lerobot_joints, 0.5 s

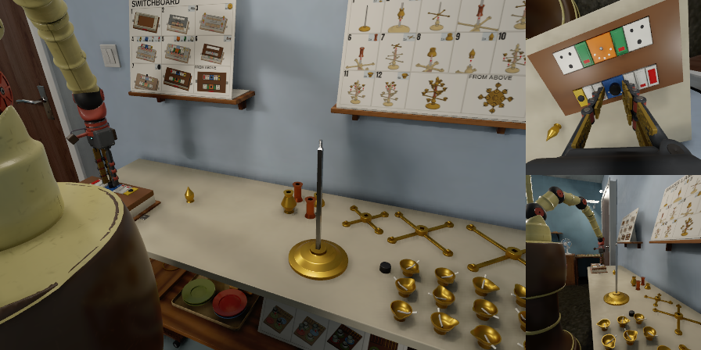R joints -30 43 34 68 0 35 56, 597 331 90, 0 0 -100, 44 90 0, 36. Torso joints 342. Base. Camera -246 -476 593, 85 28 -45, 28 -96 -5
{"j1.pos": -30.2, "j2.pos": 43.0, "j3.pos": 34.0, "j4.pos": 68.1, "j5.pos": 0.1, "j6.pos": 34.6, "j7.pos": 56.2, "grip.pos": 27, "t1.pos": 342.4, "forward.pos": 0.0, "left.pos": 0.0, "turn_left.pos": 0.0}

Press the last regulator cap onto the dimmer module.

{"j1.pos": -23.5, "j2.pos": 36.2, "j3.pos": 36.9, "j4.pos": 75.0, "j5.pos": 0.1, "j6.pos": 31.6, "j7.pos": 43.3, "grip.pos": 31, "t1.pos": 342.4, "forward.pos": 0.0, "left.pos": 0.0, "turn_left.pos": 0.0}
